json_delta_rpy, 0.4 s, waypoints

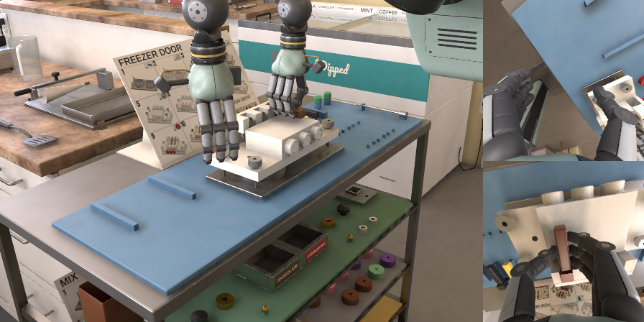R 494 -53 145, 1 7 -100, 7 99 7, 11, tips 0 -15 144, 23 12 147, 0 13 146, -23 15 146. L 403 301 203, 0 0 -100, 82 -58 1, 98, tips 0 59 145, 23 -58 147, 0 -57 147, -23 -58 147. Base. Camera -231 930 566, 61 -67 -42, -75 -66 -4

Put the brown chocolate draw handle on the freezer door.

{"right": {"position": {"x": 0.2, "y": -0.2, "z": -6.4}, "rotation": {"roll": 0.1, "pitch": -0.3, "yaw": 0.0}, "grip": 0.00, "thumb": {"thumb_x": 0.0, "thumb_y": 8.7, "thumb_z": -3.6}, "index": {"index_x": 0.0, "index_y": -5.9, "index_z": -2.2}, "middle": {"middle_x": 0.0, "middle_y": -5.5, "middle_z": -2.0}, "ring": {"ring_x": 0.0, "ring_y": -5.4, "ring_z": -1.7}}, "left": {"position": {"x": -0.1, "y": -0.1, "z": 0.1}, "grip": 0.79, "thumb": {"thumb_x": 0.0, "thumb_y": 0.4, "thumb_z": -0.1}, "index": {"index_x": 0.0, "index_y": 0.3, "index_z": -0.1}, "middle": {"middle_x": 0.0, "middle_y": -0.4, "middle_z": -0.1}, "ring": {"ring_x": 0.0, "ring_y": 0.2, "ring_z": -0.2}}}
